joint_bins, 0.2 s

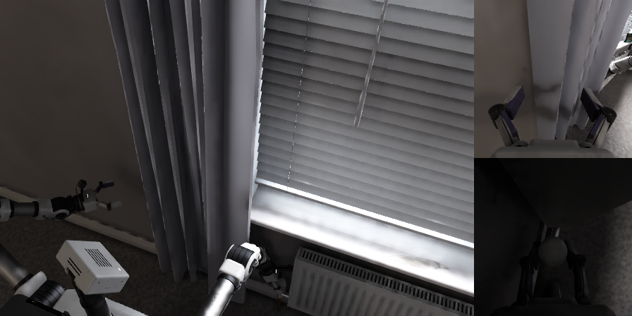R joints 96 4 63 130 35 -66, 664 -383 207, 10 -44 -89, -97 -24 1, 42. L joints 169 59 130 99 -24 6, 536 274 669, 74 -67 -7, -67 -74 -2, 96. Torso joints 128. Camera -379 -598 2021, 66 27 -70, 38 -92 1

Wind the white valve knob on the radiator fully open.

137 135 155 69 94 129 85 128 127 128 128 127 128 255 128
